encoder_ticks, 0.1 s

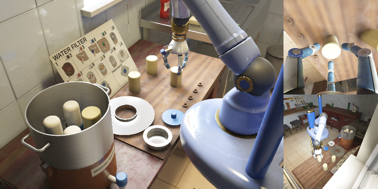R joints 0 49 -38 101 40 45 -19, 480 -226 107, 0 0 -100, 77 -64 0, 65, tips 0 -41 147, 35 21 147, -35 21 147. Torso joints 586. Base. Camera -148 673 805, 54 -57 -62, -73 -68 -1
2054,2602,1616,3194,2509,2560,1831,65,0,-41,147,35,21,147,-35,21,147,586,0,0,2048

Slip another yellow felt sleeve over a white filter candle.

2060,2612,1624,3193,2515,2551,1826,66,0,-41,147,35,21,147,-35,21,147,586,0,0,2048
